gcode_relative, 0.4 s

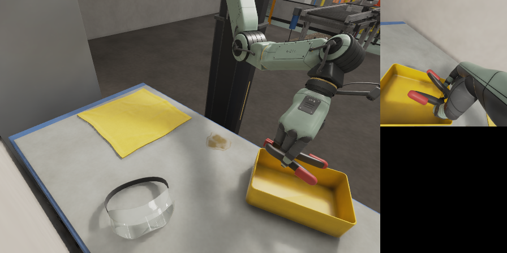R 458 537 136, 0 0 -100, 100 -4 0, 36, tips 20 16 148, 19 89 150, 8 54 76, -14 51 67. Camera 921 573 525, -60 -49 -64, -67 74 5

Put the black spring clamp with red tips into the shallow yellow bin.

G91 G1 X1.5 Y16.1 Z-13.0 A-0.1 B0.3 C-0.8 S20.9
